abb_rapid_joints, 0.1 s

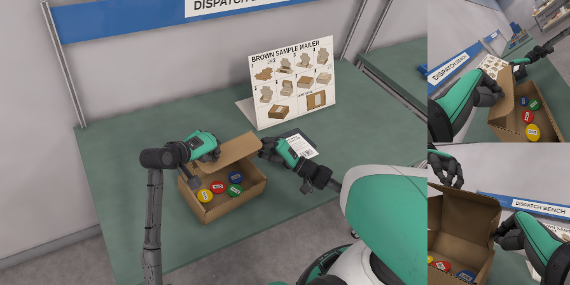R joints -5 37 -12 118 5 2 46, 511 -149 1017, 71 54 -45, 53 0 85, 0, tips 14 46 123, 20 52 126, 5 50 125, -12 51 122, -28 53 109. L joints 48 28 -25 99 89 -77 -37, 494 36 1115, 8 -43 -90, -16 88 -44, 0, tips 12 -50 121, 20 -46 124, 4 -54 126, -13 -51 122, -28 -53 109. Torso joints 312. Base. Camera 31 397 1834, 53 -41 -74, -55 -84 7
T_ROB_R: MoveAbsJ [-5.3,37.2,-11.7,117.5,5.0,1.8,45.7], vmax, fine, tool0;
T_ROB_R: g_MoveTo 0.0;
T_ROB_R: Set_thumb [14.2,45.7,123.0];
T_ROB_R: Set_index [20.4,52.3,125.8];
T_ROB_R: Set_middle [4.7,49.8,124.8];
T_ROB_R: Set_ring [-12.2,50.6,121.7];
T_ROB_R: Set_little [-27.6,53.1,109.3];
T_ROB_L: MoveAbsJ [48.5,27.8,-24.7,98.8,89.5,-77.1,-37.0], vmax, fine, tool0;
T_ROB_L: g_MoveTo 0.0;
T_ROB_L: Set_thumb [11.6,-50.1,121.4];
T_ROB_L: Set_index [20.1,-45.9,123.5];
T_ROB_L: Set_middle [4.1,-53.9,126.0];
T_ROB_L: Set_ring [-12.9,-51.0,122.0];
T_ROB_L: Set_little [-28.0,-52.9,109.5];
Set_torso [311.6];
Set_base [0.0,0.0,0.0];

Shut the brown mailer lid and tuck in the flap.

T_ROB_R: MoveAbsJ [-5.8,36.9,-11.7,117.4,4.8,2.2,45.5], vmax, fine, tool0;
T_ROB_R: Set_thumb [17.2,64.3,114.4];
T_ROB_R: Set_index [20.0,37.6,120.0];
T_ROB_R: Set_middle [4.9,44.3,122.1];
T_ROB_R: Set_ring [-12.2,51.2,121.7];
T_ROB_R: Set_little [-27.6,53.3,109.3];
T_ROB_L: MoveAbsJ [47.4,28.2,-24.7,99.8,89.3,-76.8,-37.0], vmax, fine, tool0;
T_ROB_L: Set_thumb [18.0,-69.8,110.9];
T_ROB_L: Set_index [19.4,-36.0,118.7];
T_ROB_L: Set_middle [4.9,-43.4,121.1];
T_ROB_L: Set_ring [-12.9,-50.9,122.0];
T_ROB_L: Set_little [-27.5,-53.3,109.5];
